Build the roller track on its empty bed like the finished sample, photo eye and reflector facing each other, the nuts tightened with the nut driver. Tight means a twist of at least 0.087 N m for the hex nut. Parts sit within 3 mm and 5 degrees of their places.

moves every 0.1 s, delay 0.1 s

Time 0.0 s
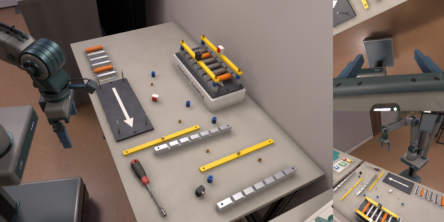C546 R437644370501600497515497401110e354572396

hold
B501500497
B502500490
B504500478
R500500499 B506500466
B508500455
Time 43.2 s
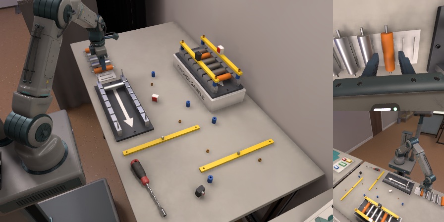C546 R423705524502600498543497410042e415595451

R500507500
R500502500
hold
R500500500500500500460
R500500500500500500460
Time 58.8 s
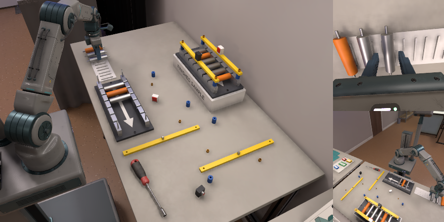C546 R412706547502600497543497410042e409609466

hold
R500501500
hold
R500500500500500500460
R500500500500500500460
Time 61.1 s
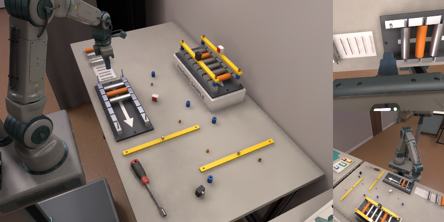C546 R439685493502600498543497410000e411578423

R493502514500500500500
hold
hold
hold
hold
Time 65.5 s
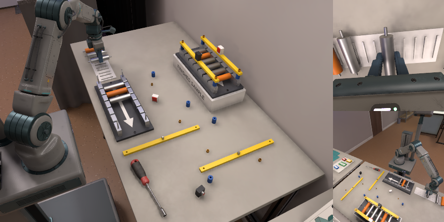C546 R419701534502600498543497410025e411601458

R527473443
R528478440
R528480438
R528483437
R528486436
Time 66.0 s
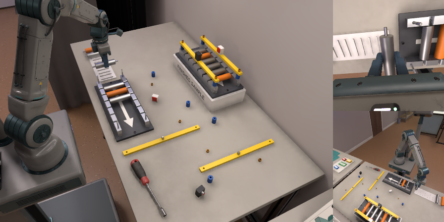C546 R433689505502600499543498410025e413583434

R528490437
R528493437
R530498437
R531502437
R529508439
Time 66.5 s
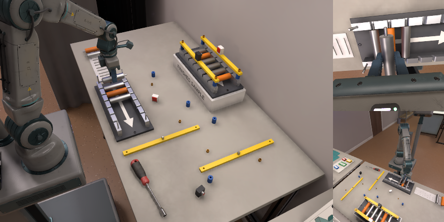C546 R448686473502600498543498410025e409575413

R525514446
R516520464
R508523483
R502516496
hold
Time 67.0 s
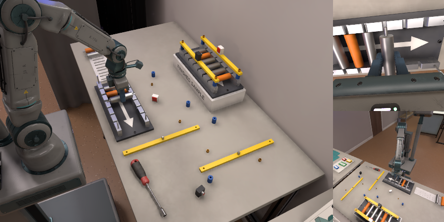C546 R457694454502600498543497410025e410574407

R500500500
hold
R500500500
hold
R499503501
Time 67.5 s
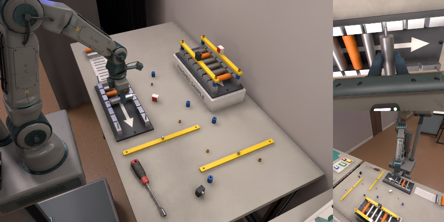C546 R457695454502600498543497410025e411574408

R500510503
R500517503500499501500
R501521502
R500520501500500500500
R500514501
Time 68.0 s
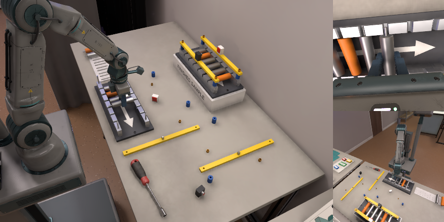C546 R457702455501600498544498410025e416576412

R500508500
hold
hold
R500501500500500500515
R500501500500500500508
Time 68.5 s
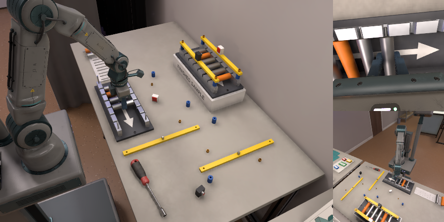C546 R457705455502600498543497410025e418577414

hold
hold
hold
hold
R500487501
R498474505
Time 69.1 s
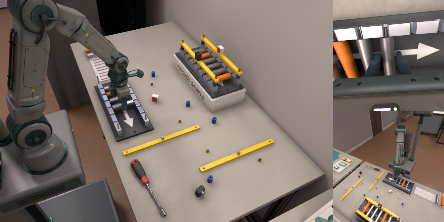C546 R457705455502600498543497410033e418577414

R491466521
R482468539500500500509
R474474554
R469481559
R468487562
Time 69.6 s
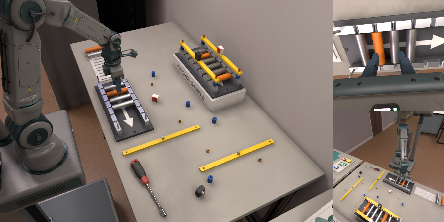C546 R449690472502600498543497410042e411575413

R469491564
R469494565
R469497565
R469499565
R470501565
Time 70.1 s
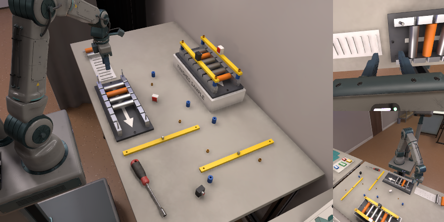C546 R432686504502600497543497410042e412581429

R471501565
R471502565
R470504565
R469507564
R471511562
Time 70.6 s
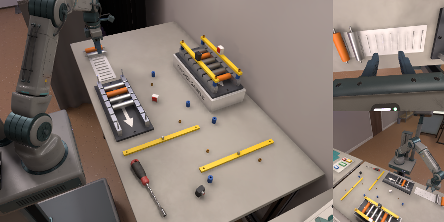C546 R417688537502600497543497410042e410595452

R475516556
R484520539
R492521520
R498513507
hold
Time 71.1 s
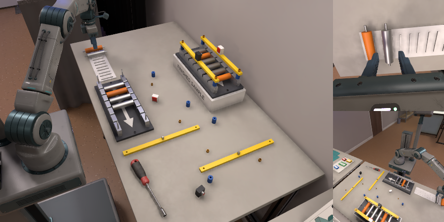C546 R407696558502600497543497410042e405616471

hold
hold
hold
hold
R500507499
R501515499
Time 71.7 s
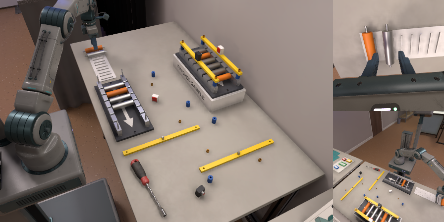C546 R407697558502600498543497410042e405616471

R501524499
R501527500500501500500
R500523500
R500516500
R501507500
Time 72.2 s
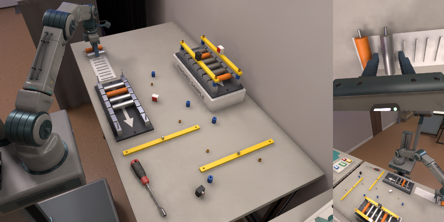C546 R407708558502600498543497410042e405620473

hold
hold
R500500500500500500460
R500500500500500500460
R500500499500500500473
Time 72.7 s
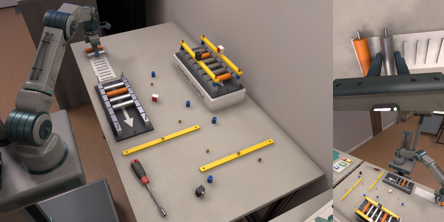C546 R408709558502600498543497410025e405621474

hold
hold
R500500500
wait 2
R501490497
R504478492
R511465478
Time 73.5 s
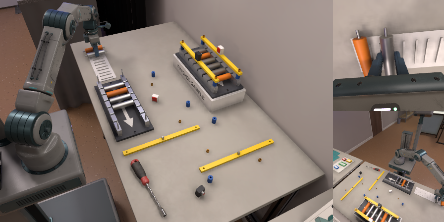C546 R408707557502600498543497410025e405620473

R518461463
R524464450
R527471443
R528478438
R528483436
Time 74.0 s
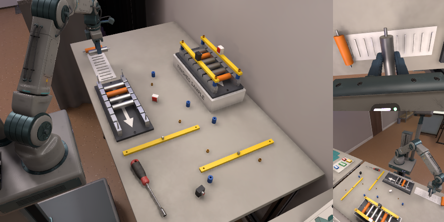C546 R419691536502600499543498410025e409599456

R529487435
R530490435
R531491437
R531492438
R531495438
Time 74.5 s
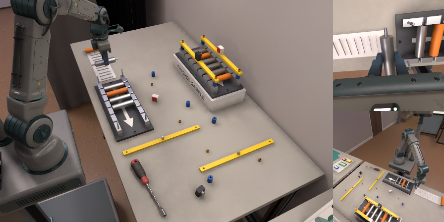C546 R434685503502600499543498410025e411582431

R530498437499499500500
R529500436
R527501437
R527503437
R528505437
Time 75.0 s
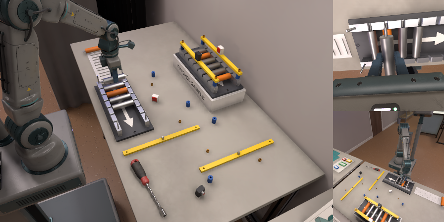C546 R449685471502600498543498410025e409575412

R529510439
R527514445
R518519462
R508521481
R502515495
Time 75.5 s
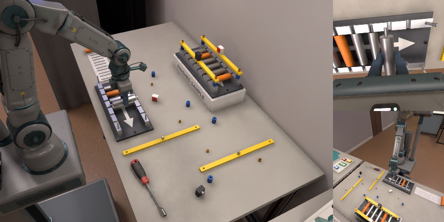C546 R461692446502600498543498410025e409573404

hold
hold
hold
R501506500500501500500
R502514499
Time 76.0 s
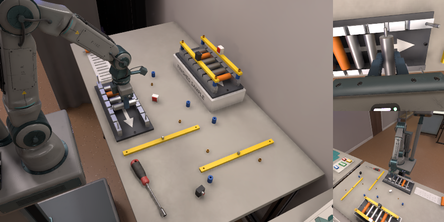C546 R461694445502600498543497410025e411574405

R501521499
R500522499
R499518500
R500512500
R500506500
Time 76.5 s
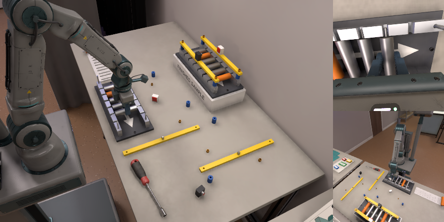C546 R462704445502600498543497410025e417576410

hold
hold
R500501500500500500514
R500501500500500500508
hold
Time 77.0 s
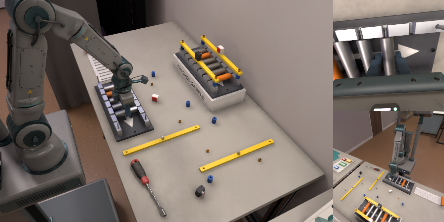C546 R462705445502600498543497410039e418576410

hold
hold
hold
R500500500500500500504
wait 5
R500488501
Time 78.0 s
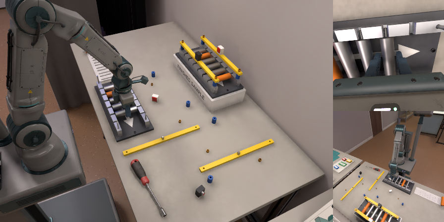C546 R462705445502600498543497410033e418576411

R498476504
R491469519
R482471535500500500509
R476476550
R472481557
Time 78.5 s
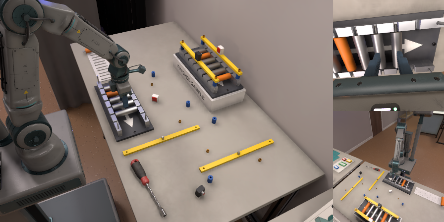C546 R458694452502600498543497410042e411574408

R471487561
R470491563
R470493563
R471493563
R471495563
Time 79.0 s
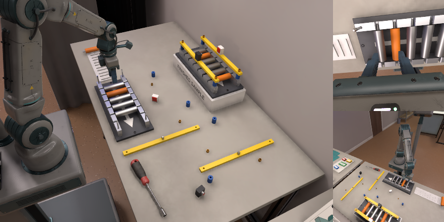C546 R443687483502600497543497410042e410576418

R470496563
R469498563
R470498562
R471500562
R472501562
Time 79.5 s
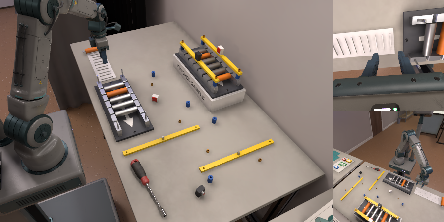C546 R428685515502600497543496410042e411585438

R473503562
R472505563
R472507562
R472508561
R475510554
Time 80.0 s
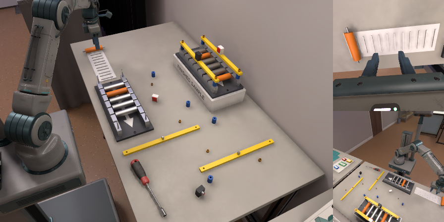C546 R413687546502600497543496410042e407604461

R479512547
R484514537
R490518525
R495518513
hold
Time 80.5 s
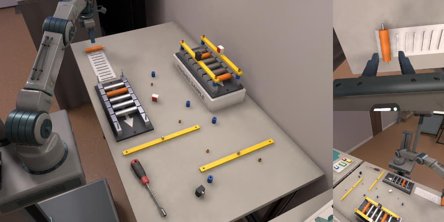C546 R402694568502600497543496410042e400631479

R500502501
hold
hold
R500507500
R499516499
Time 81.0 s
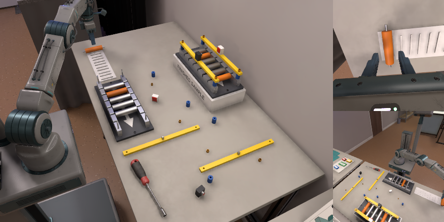C546 R402697569502600498543497410042e399634480

R499525499
R500528500500499500500
R501524500
R501517501
R500508500
